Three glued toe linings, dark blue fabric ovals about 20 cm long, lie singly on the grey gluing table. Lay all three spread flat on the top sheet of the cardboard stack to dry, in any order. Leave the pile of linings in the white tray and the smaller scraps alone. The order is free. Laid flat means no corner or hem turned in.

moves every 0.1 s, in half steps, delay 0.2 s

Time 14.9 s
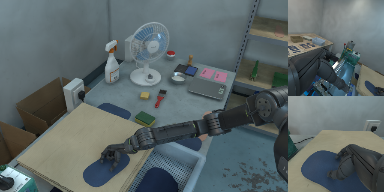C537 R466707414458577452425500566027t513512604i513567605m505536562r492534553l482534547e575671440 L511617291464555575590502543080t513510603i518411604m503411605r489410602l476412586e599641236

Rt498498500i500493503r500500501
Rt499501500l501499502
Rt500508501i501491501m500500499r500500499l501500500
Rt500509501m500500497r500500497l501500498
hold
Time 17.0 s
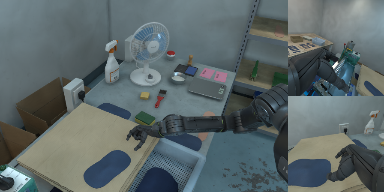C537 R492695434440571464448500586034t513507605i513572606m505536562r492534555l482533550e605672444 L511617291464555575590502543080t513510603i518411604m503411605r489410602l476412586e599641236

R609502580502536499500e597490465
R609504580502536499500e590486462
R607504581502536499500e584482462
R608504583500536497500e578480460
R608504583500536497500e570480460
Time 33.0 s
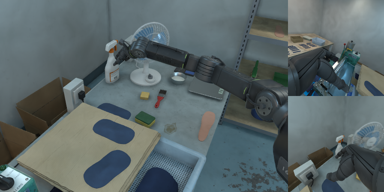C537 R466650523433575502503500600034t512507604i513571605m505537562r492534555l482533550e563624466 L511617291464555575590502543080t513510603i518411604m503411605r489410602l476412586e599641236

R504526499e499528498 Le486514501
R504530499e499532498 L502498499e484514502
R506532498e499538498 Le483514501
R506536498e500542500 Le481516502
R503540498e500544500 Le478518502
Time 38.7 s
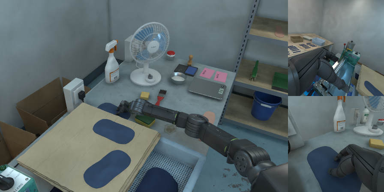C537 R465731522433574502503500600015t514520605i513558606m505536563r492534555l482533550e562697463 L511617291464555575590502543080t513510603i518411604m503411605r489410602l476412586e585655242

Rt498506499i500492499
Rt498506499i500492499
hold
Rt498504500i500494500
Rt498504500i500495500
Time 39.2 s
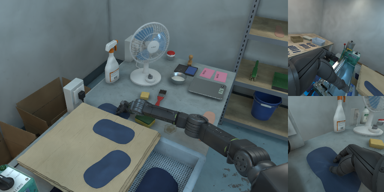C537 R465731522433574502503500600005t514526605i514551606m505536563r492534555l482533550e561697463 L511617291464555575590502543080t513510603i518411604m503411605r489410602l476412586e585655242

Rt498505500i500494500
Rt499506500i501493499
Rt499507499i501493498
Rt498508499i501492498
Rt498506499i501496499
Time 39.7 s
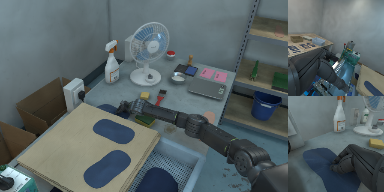C537 R465731522433574502503500600000t514530605i514546606m505536563r492534555l482533550e561697463 L511617291464555575590502543080t513510603i518411604m503411605r489410602l476412586e585655242

Rt498510497i501492497m500500499l500500499
R502490499t498515495i502486495m500500497r500500498l500500498
R502460499t498514495l501500498
R502424496501500502500t498512496i502487496m500500497r500500497l501500498
R501392492501500504500t498509497i501491497m500500497l501500498
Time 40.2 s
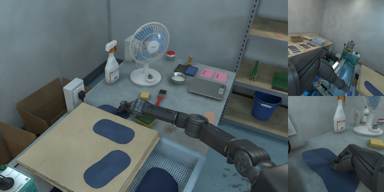C537 R465731522433574502503500600000t515532606i514545606m505537562r492534555l482533549e562697463 L511617291464555575590502543080t513510603i518411604m503411605r489410602l476412586e585655242

R500376484501498507500t498509497i501492497r500500498l500500498e513444520
R497368480499498508500t498509497m500500498r500501498
R494366477500498510500l500501499
R494368477500500510500
R496378478500500510500
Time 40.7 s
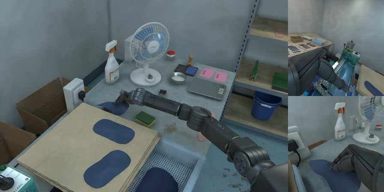C537 R465710520431572502503500600000t515530606i514543605m505537558r492534551l482533546e564688467 L511617291464555575590502543080t513510603i518411604m503411605r489410602l476412586e585655242

R498396484499500508500i501493498
R500424487501500507500t498511497
R502456493
hold
hold
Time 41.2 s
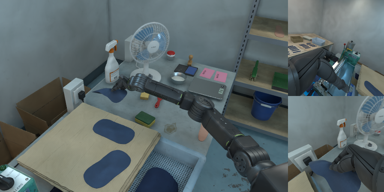C537 R463686517426568502503500600000t515530606i514543605m505537557r492535551l482534546e564675468 L511617291464555575590502543080t513510603i518411604m503411605r489410602l476412586e585655242

hold
hold
hold
hold
hold
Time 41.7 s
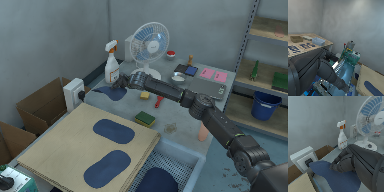C537 R462684516426567503503500600000t515531606i514544606m505537557r492535551l482534546e565673468 L511617291464555575590502543080t513510603i518411604m503411605r489410602l476412586e585655242

R494498469
R482498438
R470498407500498500500
R462500387
R458500375
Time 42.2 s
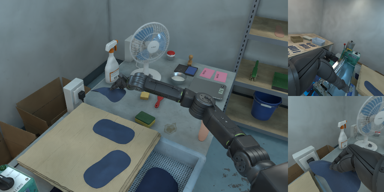C537 R461684512426567503503499600000t515531606i514544606m505537557r492535551l482534546e565671468 L511617292464555575590502543080t513510603i518411604m503411605r489410602l476412586e585655242

R457502371
R456502369
R454502371i501491497
R454500371t499511497i502490497m500500499
R454500371499498498500
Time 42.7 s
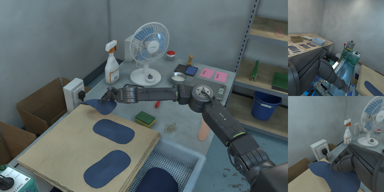C537 R451685487426567503503499600000t515531606i514544606m505537557r492535551l482534546e559656462 L511617291464555575590502543080t513510603i518411604m503411605r489410602l476412586e585655242

R456500369r499501499
R456502369499498498500l500500499
R456506372499498496500
R459516380499498496500t498510497
R467544406499498493500t498511496
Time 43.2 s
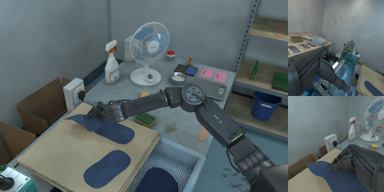C537 R440685460426567502502500600000t515531606i515544606m505537556r491535550l482534545e546647448 L511617291464555575590502543080t513510603i518411604m503411605r489410602l476412586e585655242

R479570438500498490500
R491580469499498488500
R499578488500498490500t498510497i501491497
R503568498499500493500
R503556500501500494500r500499501l500500501
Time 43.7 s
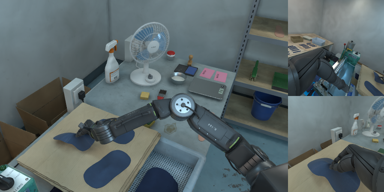C537 R433696442430572501502500600000t515531606i515544606m505537556r491535550l482534545e535648434 L511617291464555575590502543080t513510603i518411604m503411605r489410602l476412586e585655242

R503536498t498510497m500500501
hold
R504504499
R503500500
hold
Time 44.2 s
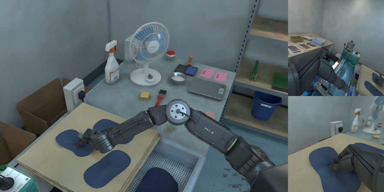C537 R433707442433574501502500600000t515531606i515544606m505537557r491534551l482534546e533652433 L511617291464555575590502543080t513510603i518411604m503411605r489410602l476412586e585655242

hold
Rt498509497i501492497
Rt497502499i499500500m500500501r500500501l501500501
Rt497490499i498514501m500500504r500500502l500500501
Rt497481499i497526501m500500505l500500501
Rt498479499i499527499r500500502l500500501
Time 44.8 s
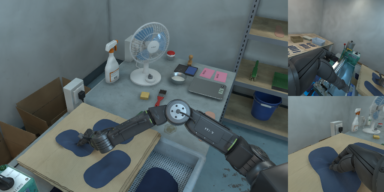C537 R433707442433574501501500600000t515530606i515543605m505537557r491534551l482534546e533652433 L511617291464555575590502543080t513510603i518411604m503411605r489410602l476412586e585655242

Rt498481498i499524496l500500501
Rt500493499i500516494r500500502l500500501
Rt500496500i500507497l500500501
Rt499499500i500498501l500500501
Ri500494503r500500501
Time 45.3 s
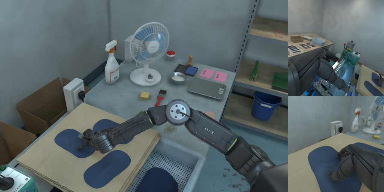C537 R433707442433574501501500600033t513509604i513573604m505537562r491534553l481534548e532652433 L511617291464555575590502543080t513510603i518411604m503411605r489410602l476412586e585655242

Rl501500501
Rt498500500
Rt499504500i500496500l501499501
Rt500507500i500493500m500500498r500500498l501500499
Rt500507500m500500497l500500498
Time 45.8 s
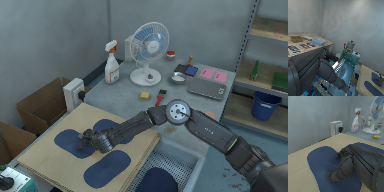C537 R433707442433574501502500600032t513509604i513570605m505537562r491534555l482534549e533652433 L511617291464555575590502543080t513510603i518411604m503411605r489410602l476412586e585655242

Rt500506500i500495500
Ri500497500m500500497r500500498l500500498
Rr500500498
R501498502t499502500m500500499r500500499
Rm500500501l500500501
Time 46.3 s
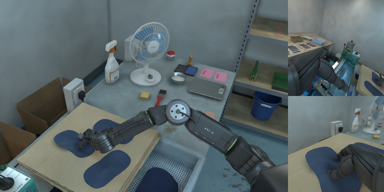C537 R433707442433574501501500600022t514515604i513564605m505537559r491534553l482534547e533652433 L511617291464555575590502543080t513510603i518411604m503411605r489410602l476412586e585655242

Rr500500501
R503500500i500499500m500500502
Rr500500501l501500501
Rr500500501
R503486500t499499500i500501500m500500501
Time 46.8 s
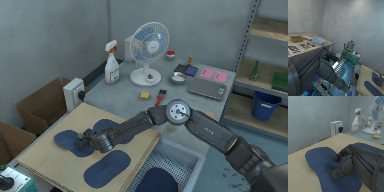C537 R433707442433574501501500600021t513516604i513563605m505537559r492534553l482534547e532652433 L511617291464555575590502543080t513510603i518411604m503411605r489410602l476412586e585655242

R503462500t499492501i499508501m500500501r500500501l500500501
R498438501500496503500t499484500i499515500m500500502r500500502
R490422503497492510500t500483500i500517500m500500502l500500501
R482426506498488517500l500500501
R475438510499484521500
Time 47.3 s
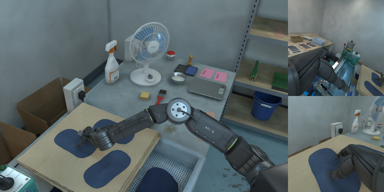C537 R433702442433574501501500600031t512510605i512570606m505537561r492534554l482533549e534650434 L511617291464555575590501543080t513510603i518411604m503411605r489410602l476412586e585655242

R473454508500482523500
R476468509499484521500l500499501
R484478505500488516500
hold
hold
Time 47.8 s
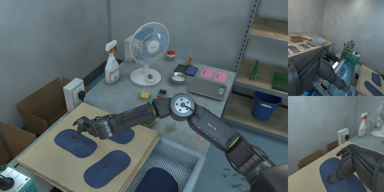C537 R427690443424565492490500600049t513498605i513581606m505537562r492534555l482533550e536649437 L511617291464555575590502543080t513510603i518411604m503411605r489410602l476412586e585655242

hold
hold
R519482495498496501500
R539466492498492501500
R561448487500486503500
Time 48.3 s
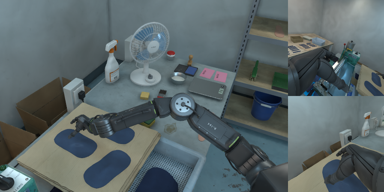C537 R426689444422562490487500599049t513498605i513581606m505537562r492534555l482532550e537649438 L511617291464555575590502543080t513510603i518411604m503411605r489410602l476412586e585655242

R573438483500482503500
R576436481500482503500
R572440482498482501500
R560448483500484500500e553500545
R549458487500488500500e540500532
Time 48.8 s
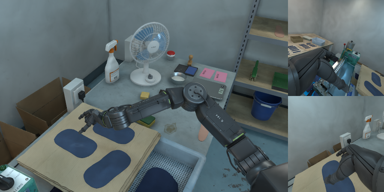C537 R439678441422560482477500597049t513498605i513581606m505537562r492534555l482532550e548646449 L511617291464555575590502543080t513510603i518411604m503411605r489410602l476412586e585655242

R531474491500492500500
R516486495
hold
hold
hold
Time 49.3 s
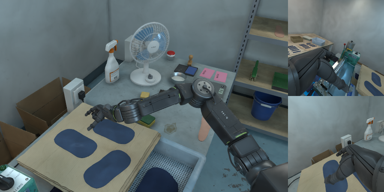C537 R446671438424560476470500595049t513498605i513581606m505537562r492534555l482532550e556646456 L511617291464555575590502543080t513510603i518411604m503411605r489410602l476412586e585655242

hold
hold
hold
hold
hold
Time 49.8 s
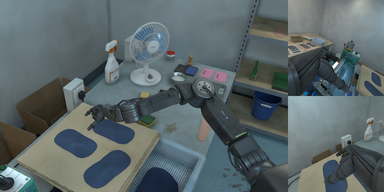C537 R446671438424560476470500595049t513498605i513581606m505537562r492534555l482532550e556646456 L511617291464555575590502543080t513510603i518411604m503411605r489410602l476412586e585655242

hold
hold
hold
hold
hold
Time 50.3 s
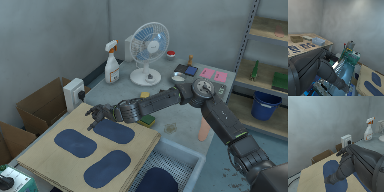C537 R446671438424560476470500595049t513498605i513581606m505537562r492534555l482532550e556646456 L511617291464555575590502543080t513510603i518411604m503411605r489410602l476412586e585655242

done
